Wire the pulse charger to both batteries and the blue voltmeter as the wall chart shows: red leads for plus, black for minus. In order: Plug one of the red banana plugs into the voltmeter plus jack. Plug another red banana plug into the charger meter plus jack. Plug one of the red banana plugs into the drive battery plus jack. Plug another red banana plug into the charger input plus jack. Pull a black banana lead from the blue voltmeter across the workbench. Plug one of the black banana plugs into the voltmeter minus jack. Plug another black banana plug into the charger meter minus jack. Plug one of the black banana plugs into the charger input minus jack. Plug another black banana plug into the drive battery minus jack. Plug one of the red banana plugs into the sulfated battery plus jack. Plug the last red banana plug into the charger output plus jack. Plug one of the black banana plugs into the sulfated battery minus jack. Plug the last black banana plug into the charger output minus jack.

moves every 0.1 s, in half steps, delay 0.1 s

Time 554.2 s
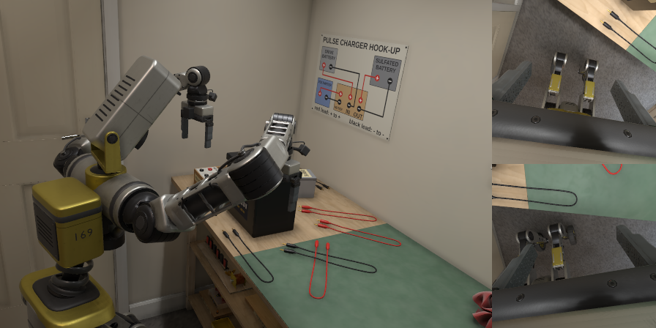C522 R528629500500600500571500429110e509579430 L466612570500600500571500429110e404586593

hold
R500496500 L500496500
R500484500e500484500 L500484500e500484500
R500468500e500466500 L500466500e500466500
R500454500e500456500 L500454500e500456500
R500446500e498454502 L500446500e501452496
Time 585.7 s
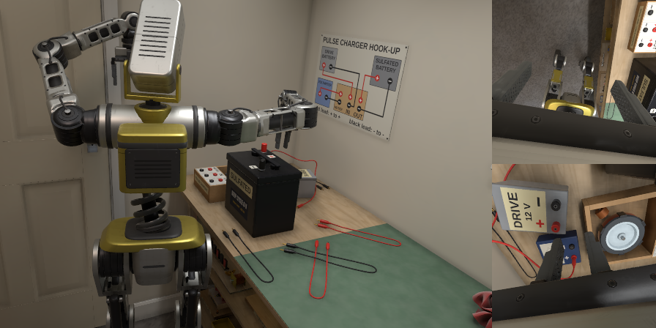C522 R548641656496600503410498457030e556586582 L403577613500600500598500520110e350551574

R524508468492532498500
R526508469492534500500
R525510471492534500500
R525512471492532498500
R525512471492532498500
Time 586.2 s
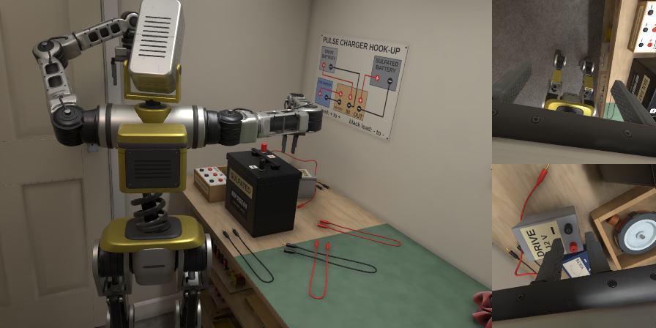C522 R555643648496600498401496488030e559587577 L403577613500600500598500520110e350551574

R523512470494534499500
R523514472494534499500
R523516472492534498500
R523518472492534500500
R522518474492532500500
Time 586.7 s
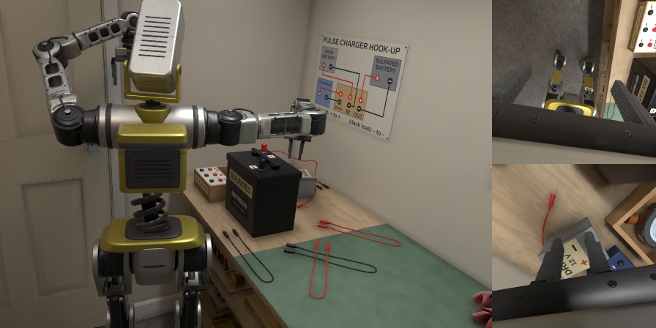C522 R561646640496600493402498519030e561588572 L403577613500600500598500520110e350551574

R520516476492532498500
R515518477494534499500
R513522478493534503500
R513526480492532506500
R512536482492532506500
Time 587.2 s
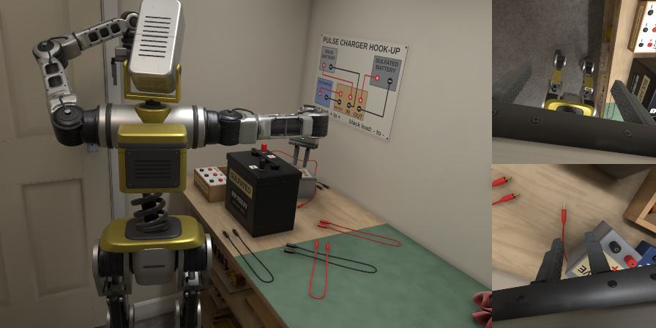C522 R566652634493599488413500549030e562590569 L403577613500600500598500520110e350551574

R512546482492532506500
R510554482492532506500
R510558484492532508500
R507564485492532508500
R507564487492530506500
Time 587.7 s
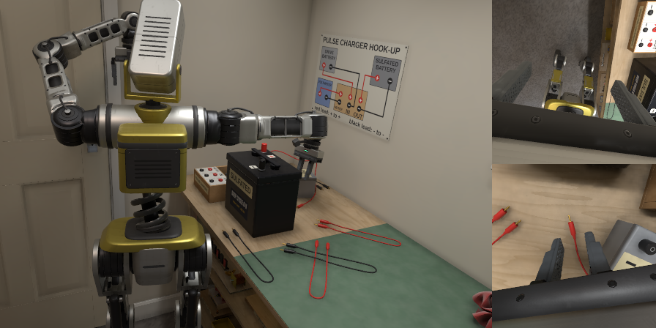C522 R569664629482597484431499573030e562591570 L403577613500600500598500520110e350551574

R504552491495524505500
R504536493497518503500
R503518497498510502500
hold
R500500500
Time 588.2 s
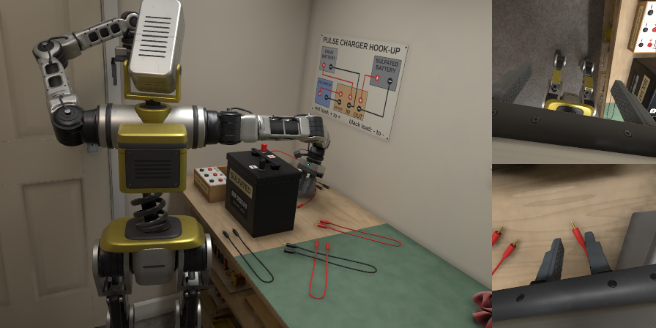C522 R570676627474595484447500585030e560595574 L403577613500600500598500520110e350551574

hold
R500502500
R500510500
R500520500
R498530502500498500500
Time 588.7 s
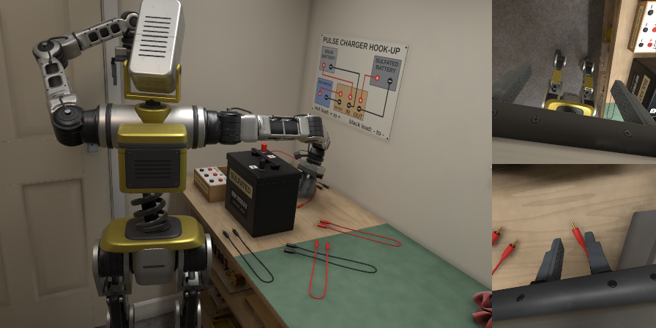C522 R570678627474595484447500585030e560595575 L403577613500600500598500520110e350551574

R498536502
R498538502
R500538502502498500500
R500538502
R500536502
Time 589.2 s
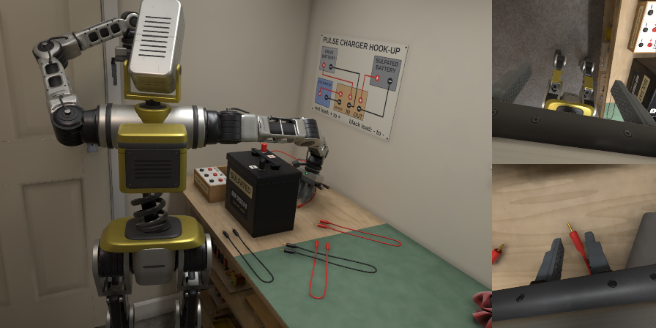C522 R570688627474595484446500584030e557599579 L403577613500600500598500520110e350551574

R500530502
R500522502
hold
hold
hold
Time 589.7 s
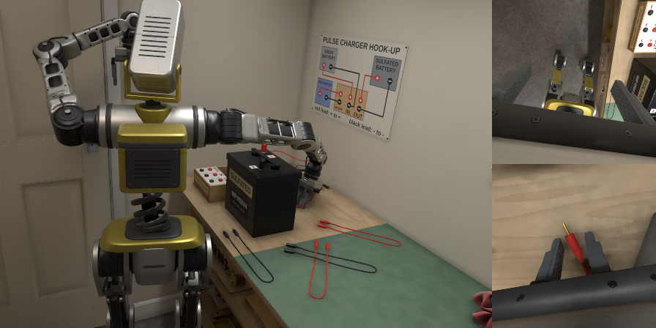C522 R570693627474595484446499584030e555603582 L403577613500600500598500520110e350551574

hold
R500500500500500500470
hold
hold
hold
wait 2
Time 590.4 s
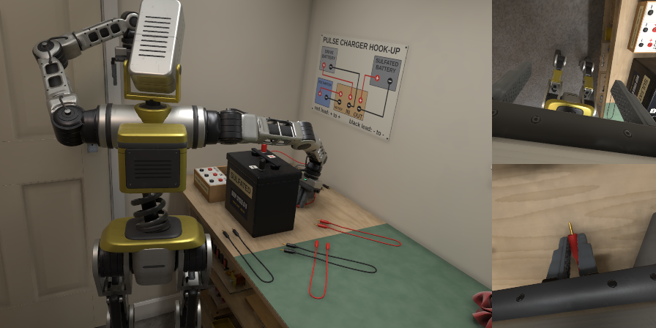C522 R570693627474595484446499584011e555603582 L403577613500600500598500520110e350551574

hold
hold
hold
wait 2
R501478496
R501454494
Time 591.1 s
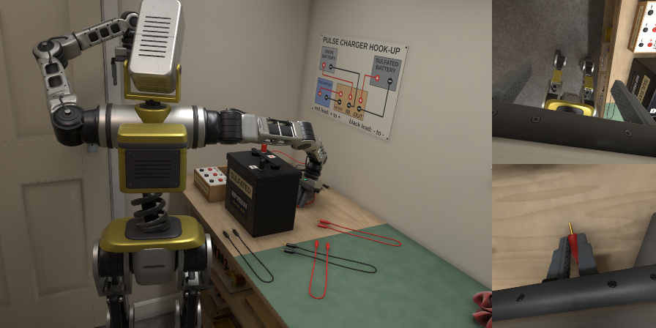C522 R570692627474595484446500584011e556602581 L403577613500600500598500520110e350551574

R501430496
R497416495
R493410496500500498500
R490408500
R485404505501500496500
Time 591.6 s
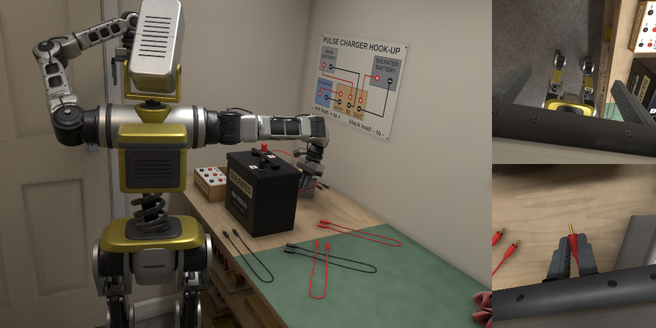C522 R569672626475596485446500584011e561594572 L403577613500600500598500520110e350551575

R482402508503500495500
R479408512503500495500
R476418515503500497500
R473434521503500495500
R471450528504500491500
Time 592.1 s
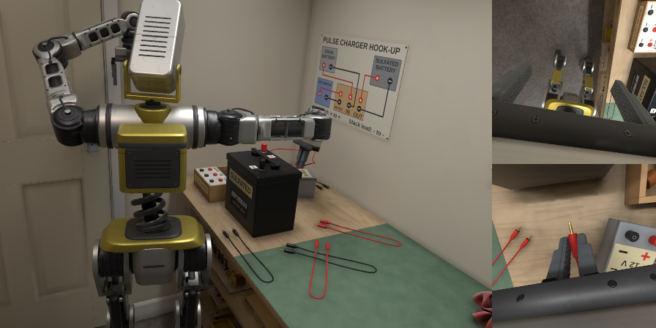C522 R564648629480597488446499584011e564590564 L403577613500600500598500520110e350551574

R464458543507500487500
R456462558509500486500
R450464569509500486500
R444468577509500486500e472482561 Le500500500
R439472580510500484500
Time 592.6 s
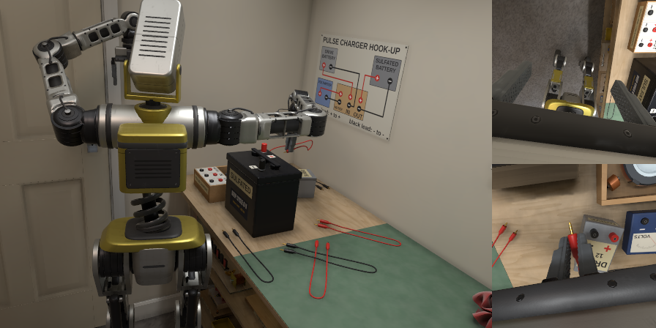C522 R552637643492600495446500584011e561588572 L403577613500600500598500520110e350551574

R439476580510500484500
R439484572509500486500
R440490564512500484500
R441498552515500479500
R441504544516500475500
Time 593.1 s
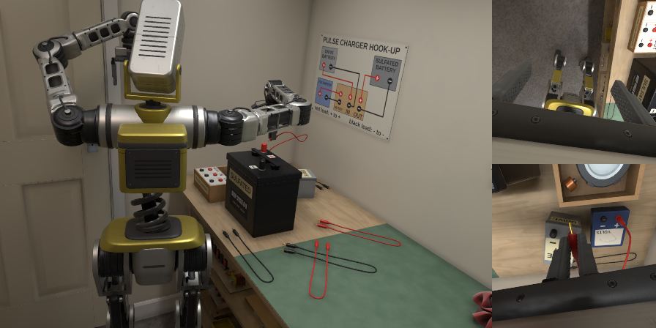C522 R536632663507600504446500584011e551584590 L403577613500600500598500520110e350551574

R434510536516500473500
R425514530518500473500
R421518525518500473500
R417518520518500473500e450494542
R421520515516500473500
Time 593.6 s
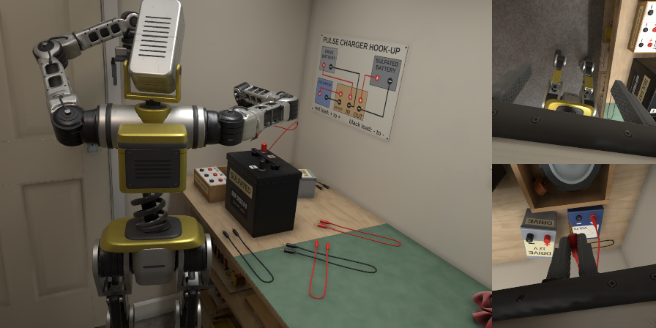C522 R516636671532593520446500584011e541584599 L403577613500600500598500520110e350551574

R424520511516500473500
R429524504516500473500
R433524499519500471500
R438522492519502471500
R441520491516500473500
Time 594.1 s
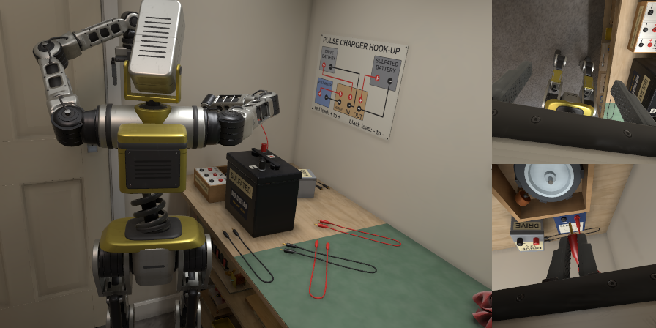C522 R497642673554577534447500585011e525585610 L403577613500600500598500520110e350551574

R443520487516500473500
R444518485518500473500
R444522483517500471500
R448526484517500471500e413518515
R454530486516500473500e412516509
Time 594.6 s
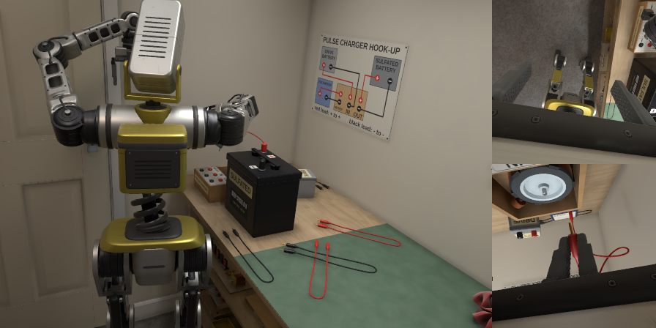C522 R480648669573552545447500585011e501591617 L403577613500600500598500520110e350551574

R462532487516500473500
R474544490513500478500
R485554495510500484500
R493552496506500491500
R495546497
